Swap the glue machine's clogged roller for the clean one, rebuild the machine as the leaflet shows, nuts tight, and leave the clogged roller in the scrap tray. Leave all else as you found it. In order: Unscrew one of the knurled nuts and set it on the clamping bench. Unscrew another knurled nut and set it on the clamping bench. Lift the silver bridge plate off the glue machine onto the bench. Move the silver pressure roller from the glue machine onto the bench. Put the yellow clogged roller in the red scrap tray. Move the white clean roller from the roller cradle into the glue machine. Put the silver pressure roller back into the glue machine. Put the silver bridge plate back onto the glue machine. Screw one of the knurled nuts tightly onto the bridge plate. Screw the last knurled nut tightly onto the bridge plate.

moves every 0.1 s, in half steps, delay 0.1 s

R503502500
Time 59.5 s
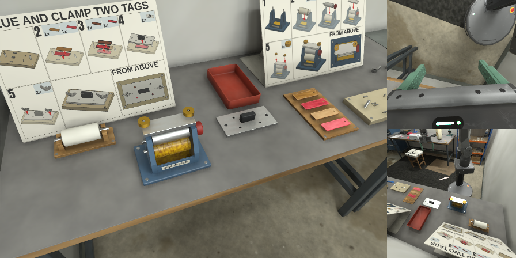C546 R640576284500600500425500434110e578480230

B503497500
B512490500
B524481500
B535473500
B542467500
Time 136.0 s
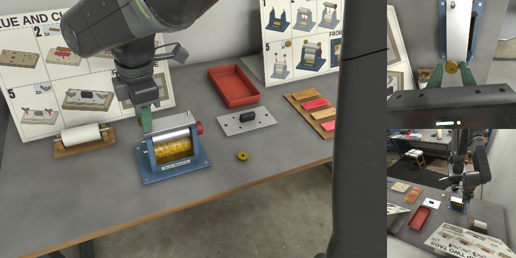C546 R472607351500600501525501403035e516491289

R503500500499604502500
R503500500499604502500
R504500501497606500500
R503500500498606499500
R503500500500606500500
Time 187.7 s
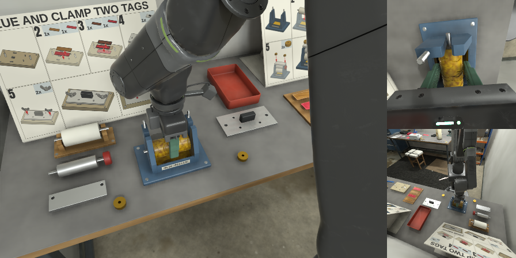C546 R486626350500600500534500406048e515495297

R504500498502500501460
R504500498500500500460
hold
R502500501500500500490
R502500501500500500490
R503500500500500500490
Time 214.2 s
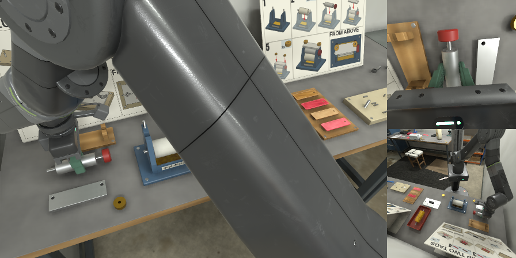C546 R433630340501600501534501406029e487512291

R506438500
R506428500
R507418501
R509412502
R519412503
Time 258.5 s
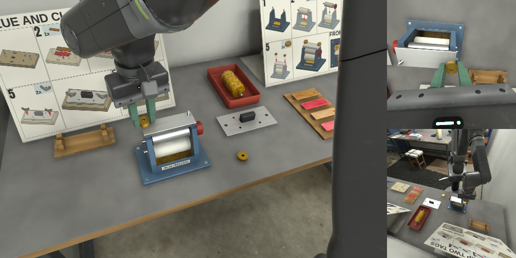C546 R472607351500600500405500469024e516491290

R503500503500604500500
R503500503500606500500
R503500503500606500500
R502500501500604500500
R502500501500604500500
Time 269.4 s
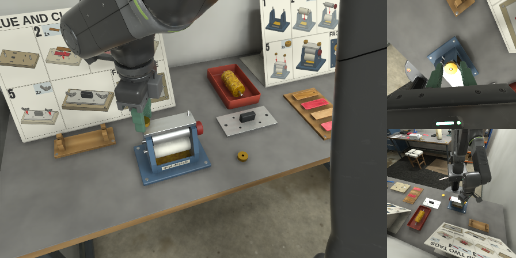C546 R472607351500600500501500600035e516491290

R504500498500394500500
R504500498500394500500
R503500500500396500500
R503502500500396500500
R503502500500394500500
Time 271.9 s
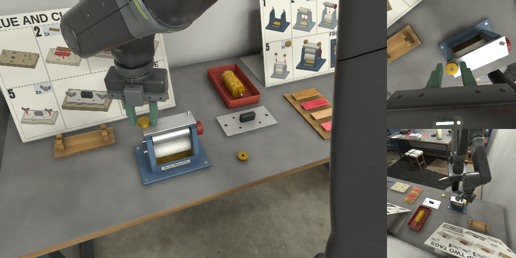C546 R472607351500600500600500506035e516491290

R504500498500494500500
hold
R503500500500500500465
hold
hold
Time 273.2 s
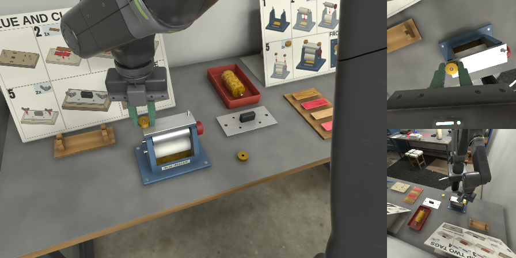C546 R472607351500600500600500502025e516491290

R503502500500560500500
R503502500500576500500
R503502500500588500500
R503502500500592500500
R503502500500592500500
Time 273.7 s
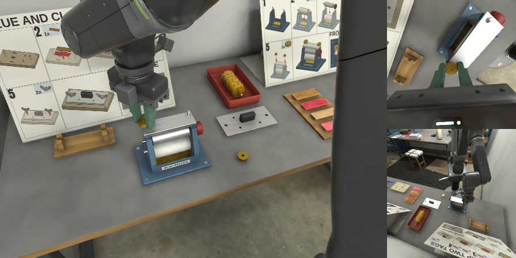C546 R472607351500600500576500435025e516491290

R503502500500592500500
R502500501500592500500
R502500501500586500500
R502500501500576500500
R502500501500566500500
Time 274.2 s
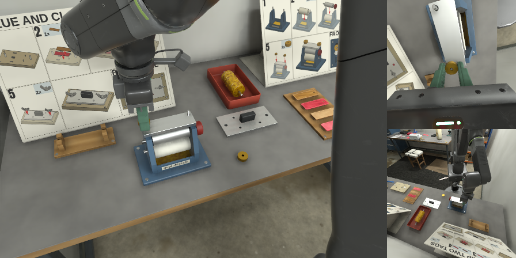C546 R472607351500600500506500400025e516491290

R502500501502560501500
R502500501500556503500
R502500501500548503500
R502500501500530500500
hold
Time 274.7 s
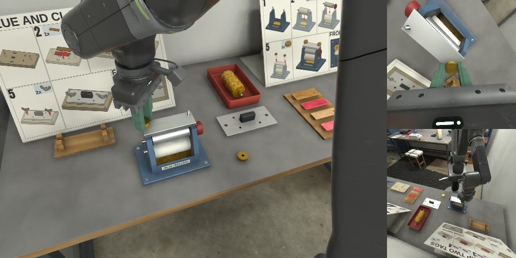C546 R472607351500600500461500408025e516491290

hold
hold
R502500501502516501500
R502500501502534501500
R502500501502540501500
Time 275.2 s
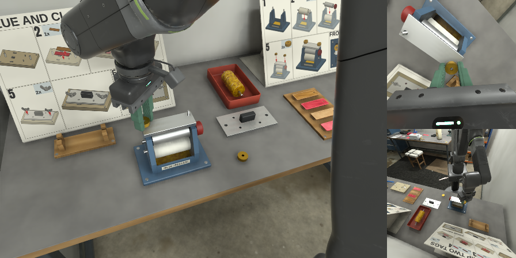C546 R472607351500600500449500414025e516491290

R502502501500540500500
R502500501500542500500
R502500501502542501500
R502500501502542501500
R502500501500542500500
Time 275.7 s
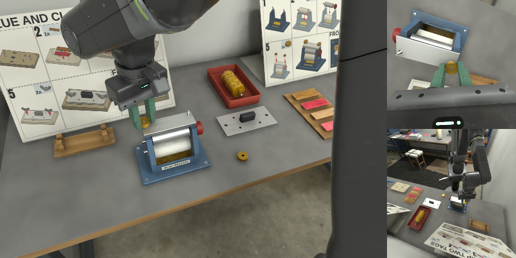C546 R472607351500600500420500440024e516491290

R503500503500542500500
R503500503500538500500
R503500503502524501500
hold
hold
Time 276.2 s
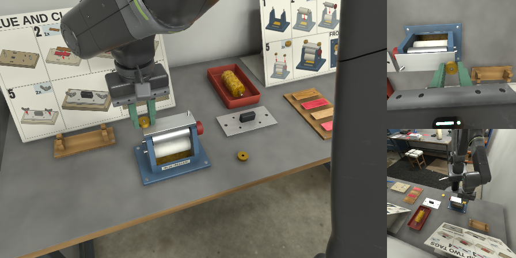C546 R472607351500600500407500462024e516491290

R503500503500516500500
R502500501500532500500
R503500503502536501500
R503500503502536501500
R503500503500534500500
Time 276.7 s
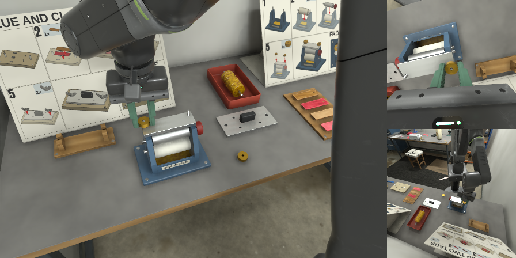C546 R472607351500600500401500487024e516491290

R503500503500528500500
R503500503502516501500
hold
hold
R503500503502516501500
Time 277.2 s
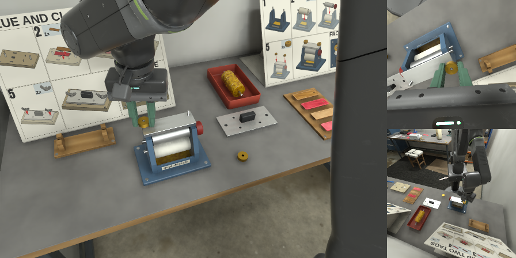C546 R472607351500600500400500500024e516491290

R503500503502532501500
R503500503500536500500
R503500503500536500500
R503500503502534501500
R503500503502528501500
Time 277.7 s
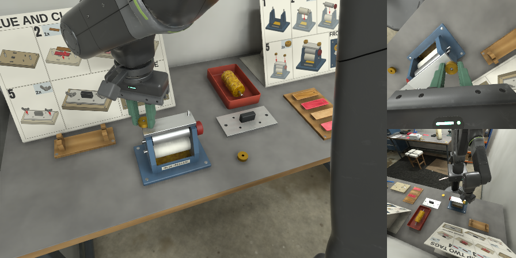C546 R472607351500600499405500530024e516491290

R503500503502518501500
hold
hold
R503500503502514501500
R503500503502530501500
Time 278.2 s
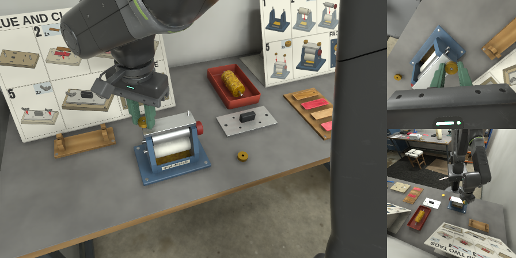C546 R472607351500600499409500541024e516491290

R503500503502538501500
R503500503502538501500
R503500503502534501500
R503500503502528501500
R503500503502518501500
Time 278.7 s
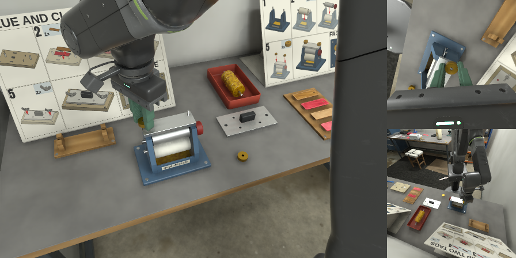C546 R472607351500600499426500567024e516491290

hold
hold
R503500503502516501500
R503500503502530501500
R503500503502536501500
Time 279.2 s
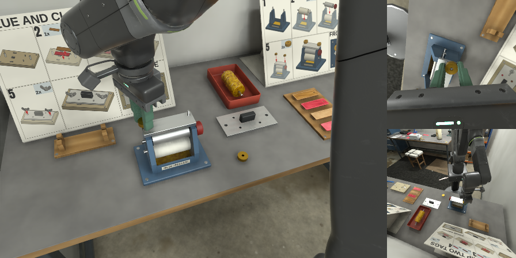C546 R472607351500600499436500577024e516492290

R503500503502538501500
R503500503502536501500
R503500503502530501500
hold
R503500503503506500500
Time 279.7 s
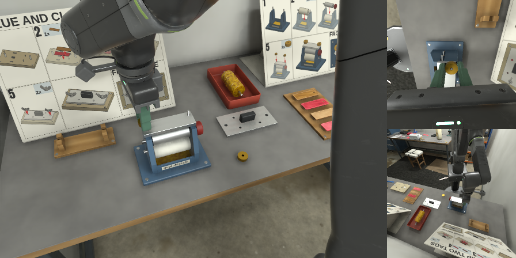C546 R472607351499600499458501591024e516491290

hold
hold
R503500503502518501500
R503500503502536501500
R503500503500542500500
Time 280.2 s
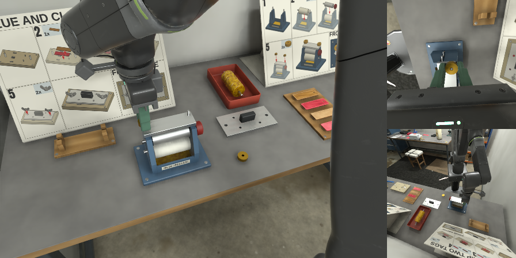C546 R472607351499600499471500596024e516491290

R504500501500542500500
R504500501500540500500
R504500501500536500500
R504500501500522500500
R504500501500510500500
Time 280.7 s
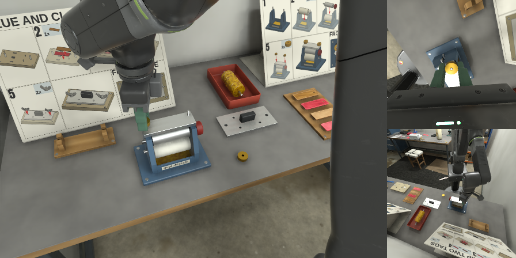C546 R472607351499600500501500600024e516491290

hold
hold
R504500501500518500500
R503500503500536500500
R504500501500544500500
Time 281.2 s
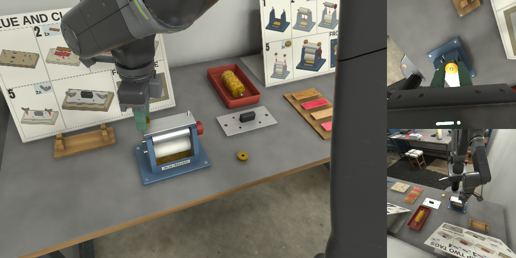C546 R472607351499600500514501599024e516491290

R504500501500544500500
R504500501500540500500
R504500501500536500500
R504500501500524500500
hold
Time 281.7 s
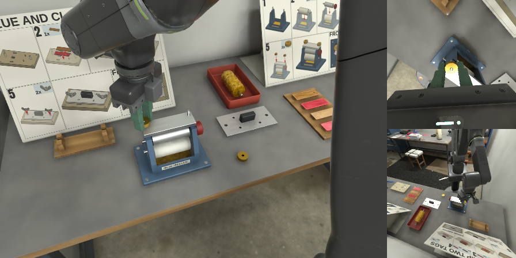C546 R472607351499600500544500590024e516491290

hold
R504500501500502500515
R504500501500502500511
hold
hold
R504500501500500500500
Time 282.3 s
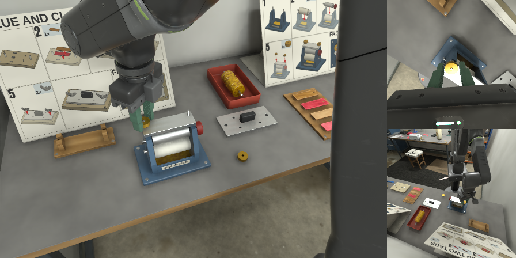C546 R473607351499600500546500589035e516491290

hold
R501500498
hold
hold
hold
R503500500500486500500
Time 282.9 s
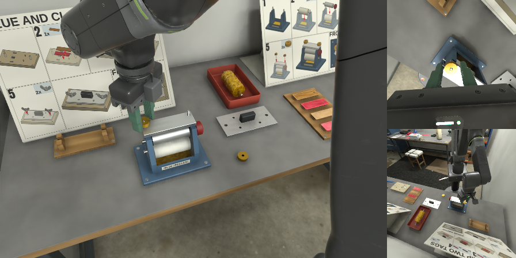C546 R472607351500600500545500589035e516491290

R503500500500470500500
R503502500500454500500
R503502500500440500500
R503500500500422500500
R503500500500406500500
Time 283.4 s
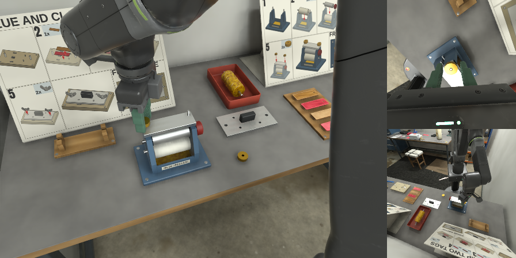C546 R472607351500600500498500600035e515492290

R503500500502400501500
R503500500500398500500
R504500498500398500500
R503500500500398500500
R503500500500400500500
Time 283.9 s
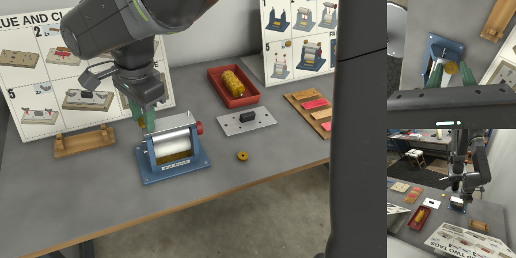C546 R472607351500600500418500557035e516491290

R503500500500400500500
R503500500500398500500
R504500501500398500500
R504500501500398500500
R503500500500398500500
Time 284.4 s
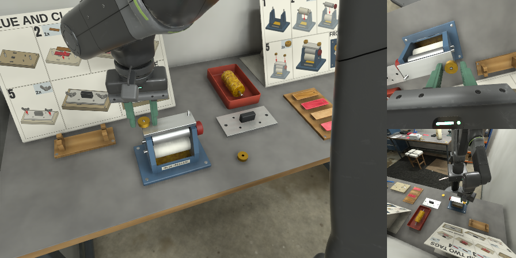C546 R472607351500600500406500466035e516491290

R503500500500400500500
R504500498500400500500
R504500498500398500500
R503500500500398500500
R503500500500398500500
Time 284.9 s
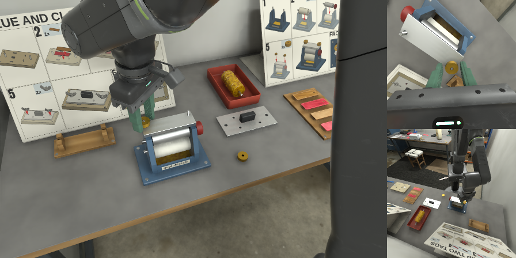C546 R472607351500600500473500404035e516491290

R503500500500398500500
R503500500502398501500
R503500500502400501500
R503500500500400500500
R503500500500398500500
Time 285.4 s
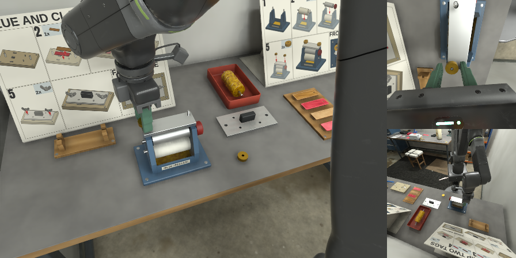C546 R472607351500600500562500422035e516491290

R503500500500398500500
R503500500502400501500
R503500500502414501500
R504500498500432500500
R503500500500460500500
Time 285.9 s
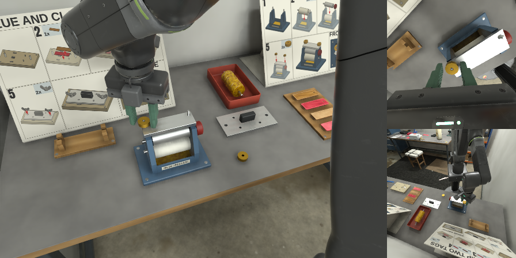C546 R472607351500600500600500494035e516491290

hold
hold
R504500498500502500465
hold
R503500500
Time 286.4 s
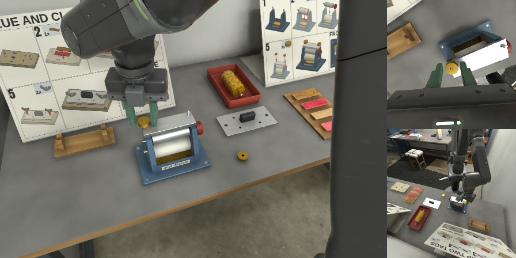C546 R472607351500600500600500499035e516491290

hold
hold
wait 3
R502500501500516500500
R502502501500534500500
R503500500500544500500
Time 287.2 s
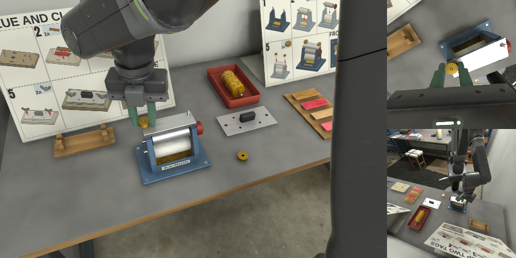C546 R472607351500600500600500492026e515492290

R503500500502544501500
R501500498502544501500
R501500498499542502500
R503500500499542502500
R503500500499544502500
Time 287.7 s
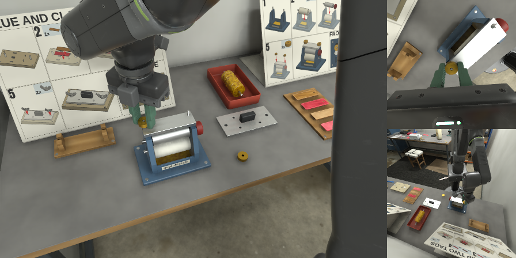C546 R472607351500600500589500455024e516491290

R503500500500546500500
R503500500500542500500
R503500500500528500500
hold
hold
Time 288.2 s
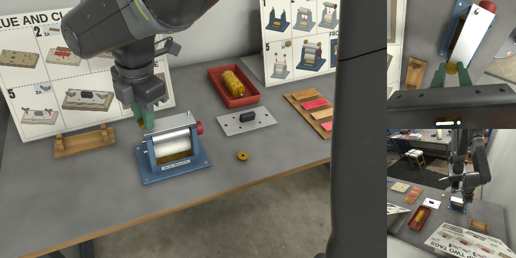C546 R472607351500600500572500430024e516491290

R501500498500516500500
R501500498500530500500
R500500500499534502500
R502500501500530503500
R502500501502520501500
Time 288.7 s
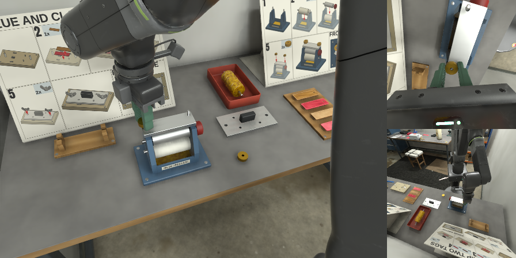C546 R472607351500600500558500419024e516491290

hold
hold
R502500501500518500500
R502500501500530500500
R502500501502536501500
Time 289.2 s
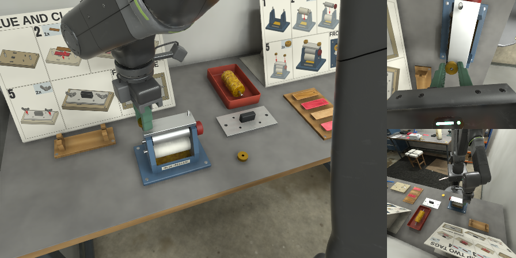C546 R472607351500600500548500412024e516492290

R502500501500536503500
R502500501500536503500
R502500501500532500500
R502500501500522500500
hold
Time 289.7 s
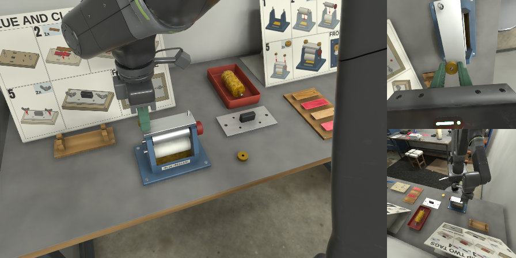C546 R472607351500600500523500403025e516492290

hold
R502500501502516501500
R502500501502526501500
R502500501500530500500
R503500503500530500500
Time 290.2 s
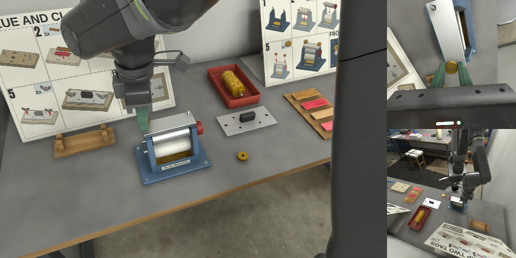C546 R472607351500600500511500401026e516492290

R503500503500520500500
hold
hold
R502500501502514501500
R503500500502526501500
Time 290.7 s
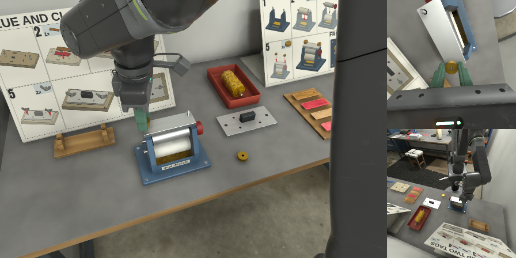C546 R472607351500600500500500400026e516492290

R504500501500530500500
R504500501500528500500
R504500501500518500500
hold
hold
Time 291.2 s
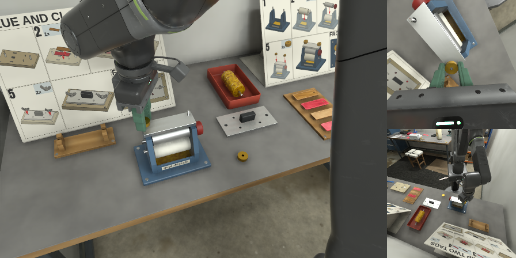C546 R472607351500600500479500402025e516491290

R502500501502502501515
hold
hold
hold
R504500498
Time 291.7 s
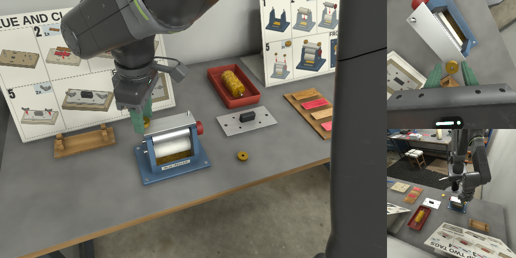C546 R472607351500600501478501402040e516491290

hold
hold
hold
R503488500500498500500
R503476500
R506462500500496500500
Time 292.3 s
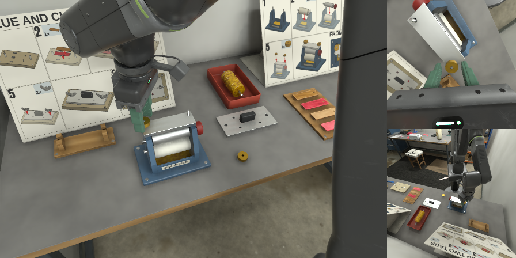C546 R472605351500600501479501402040e517491289

R511456499500492500500
R533458499499482502500
R554466499499474502500
R569482499500468500500
R575496499501466498500
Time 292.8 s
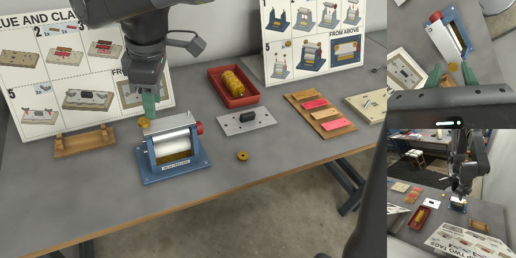C546 R482595351499600500498500400040e525486284

R578502499500466500500
R578504499500466500500
R579504497500468500500
R576504498501468498500
R579504497500466497500
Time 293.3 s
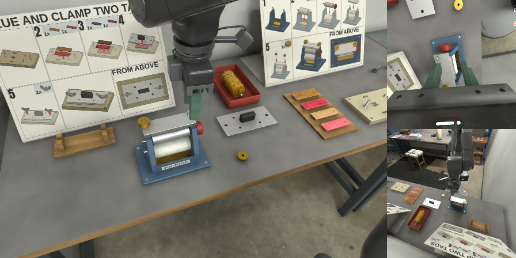C546 R502596350499600501529501404040e535482281

R579504497500466500500
R578504499500466500500
R578508499500466500500
R576524498500468500500
R571544498501470498500
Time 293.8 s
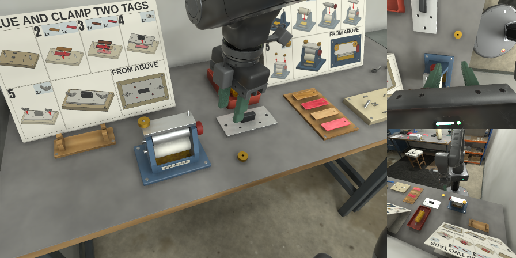C546 R522599350499600500558501418040e542481280

R552566501500476497500
R533580502500482500500
R519584503500490500500
R511580502501494498500
R507570501
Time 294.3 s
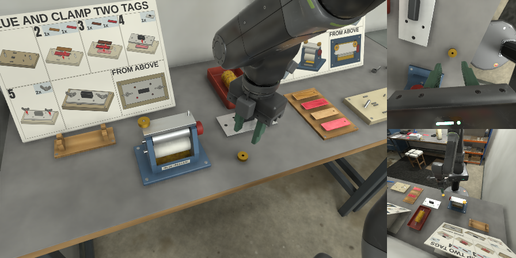C546 R531619350500600500569500428040e539486295

R504560501500498500500
R504548501
R506540500502498501500
R504530498
R503524500500500500500
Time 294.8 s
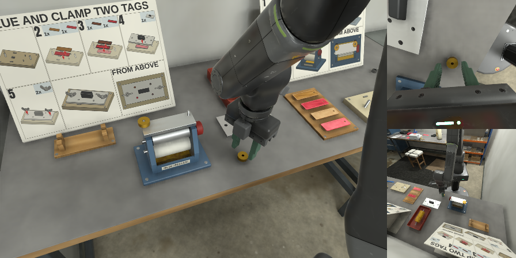C546 R531631350500600501570501429040e535492304

R502520501
R503516503
R503514500
R504514498
R503508500
